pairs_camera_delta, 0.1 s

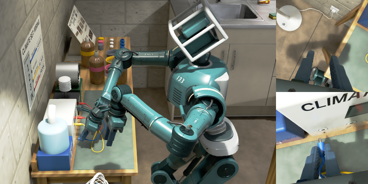R -265 216 1812, -51 75 42, -3 -51 86, 11. L -115 186 1473, -27 87 42, -30 -49 82, 30. Base. Camera 1162, 2 -86 -51

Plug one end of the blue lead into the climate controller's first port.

R: position x=-2 y=-5 z=+3 rotation rx=+0.0 ry=-0.2 rz=-0.1 grip=-11 | base forward=+0 left=+0 turn_left=+0.0
